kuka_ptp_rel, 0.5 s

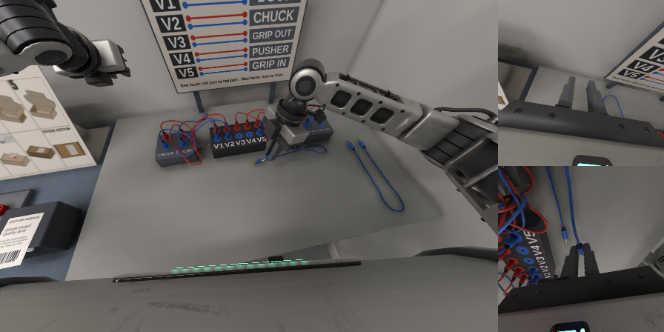R joints 61 36 -68 108 80 -90 -48, 389 -82 86, -11 24 -96, -91 -41 0, 11. L joints 98 64 -97 114 47 -67 -109, 555 300 238, 75 13 -64, 17 -98 0, 23. Torso joints 425. Base. Head -3 57. Camera 110 -4 465, 54 -3 -84, -6 -100 0

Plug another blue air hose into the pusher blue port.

R: PTP_REL {A1 21.00, A2 -4.16, A3 -15.84, A4 11.20, A5 -2.83, A6 -10.86, A7 -0.37}
R: GRIP(0.0)
